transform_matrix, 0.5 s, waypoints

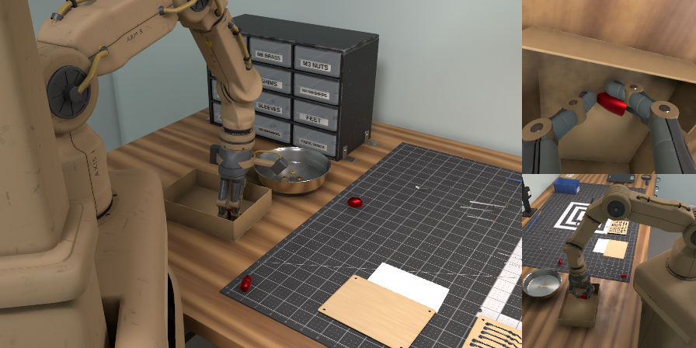R 328 -213 17, -2 8 -100, -92 38 4, 16, tips 0 -18 122, 10 4 122, -10 20 123. Camera -516 -147 536, 87 -12 -47, -14 -99 -1
matrix: -0.381 -0.924 -0.016 0.328 -0.922 0.379 0.079 -0.213 -0.067 0.045 -0.997 0.017; gripper: 0.016; thumb: 0.000 -0.018 0.122; index: 0.010 0.004 0.122; middle: -0.010 0.020 0.123

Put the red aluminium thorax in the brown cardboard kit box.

gripper: 0.033; thumb: 0.000 -0.025 0.122; index: 0.010 0.021 0.123; middle: -0.010 0.025 0.123
